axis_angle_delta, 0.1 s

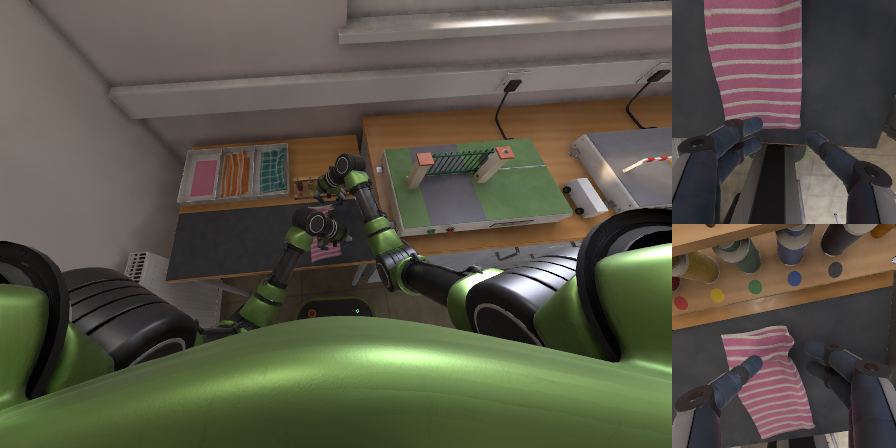R 549 -4 79, 0 -1 -100, -6 -100 1, 45, tips 0 -31 145, 12 30 146, -12 30 146. L 362 -12 78, 0 0 -100, 2 -100 0, 45, tips 0 31 146, 12 -31 147, -12 -31 147. Base. Head -3 66. Camera 93 -3 877, 40 -2 -91, -5 -100 0

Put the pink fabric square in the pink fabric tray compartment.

right position: -0.1 -0.3 -0.5; rotation: 0.70 0.04 0.71 0.7; gripper: 4.4; thumb: 0.0 0.1 0.0; index: 0.0 -0.1 0.0; middle: 0.0 0.0 0.0
left position: 0.1 -0.4 -0.5; thumb: 0.0 0.0 0.0; index: 0.0 0.1 0.0; middle: 0.0 0.1 0.0
base: 0.0 0.0 0.0
head: -0.1 -0.1
